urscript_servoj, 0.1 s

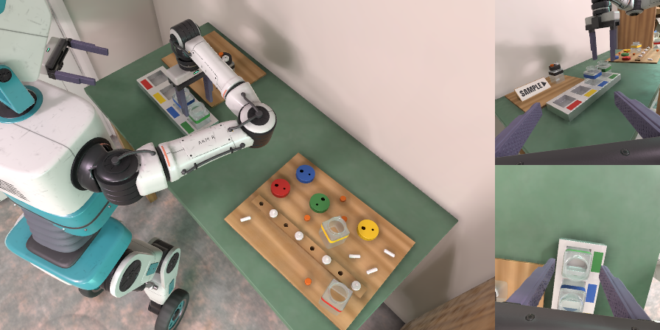R joints 85 40 -76 105 -91 101 0, 443 -167 111, 0 0 -100, -91 42 0, 78. L joints 38 81 -62 106 -11 44 -107, 444 203 118, 33 -92 -21, -94 -33 0, 128. Torso joints 355. Base. Camera -199 -640 996, 48 23 -84, 43 -90 0
servoj([1.4808, 0.6974, -1.3287, 1.8390, -1.5916, 1.7662, -0.0042]) # right
rq_move(99) # right
servoj([0.6664, 1.4074, -1.0836, 1.8472, -0.1838, 0.7608, -1.8645]) # left
rq_move(0) # left
set_torso([0.355])
set_base([0.000, 0.000, 0.0000])

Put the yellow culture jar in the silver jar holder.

servoj([1.4921, 0.7661, -1.3065, 1.8859, -1.5625, 1.7875, -0.0047]) # right
servoj([0.6668, 1.4078, -1.0836, 1.8483, -0.1847, 0.7598, -1.8632]) # left
set_base([0.000, 0.000, 0.0002])
